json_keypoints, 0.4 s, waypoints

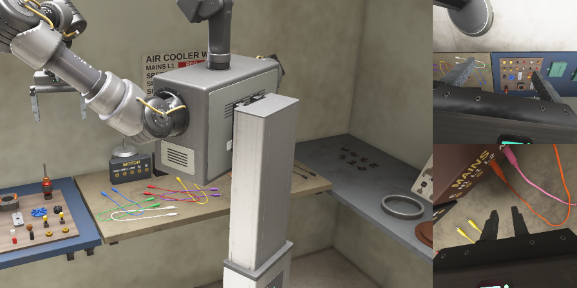R 415 -487 86, 12 -14 -98, -78 -62 -1, 26. L 359 302 506, 0 0 -100, 64 77 0, 110. Base. Camera -736 1063 969, 55 -74 -39, -80 -60 2
{"right": {"points": [400.6, -470.6, 203.7, 432.6, -472.8, 85.8, 396.6, -501.4, 85.5]}, "left": {"points": [358.7, 301.4, 625.7, 400.6, 351.4, 505.9, 317.1, 251.8, 505.6]}, "base": [0.0, 0.0, 0.000]}

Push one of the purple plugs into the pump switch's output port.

{"right": {"points": [381.2, -410.6, 204.4, 403.6, -426.4, 85.4, 357.6, -424.8, 85.4]}, "left": {"points": [358.5, 301.7, 625.7, 400.5, 351.7, 505.8, 316.9, 252.1, 505.5]}, "base": [-0.1, 0.0, 0.000]}
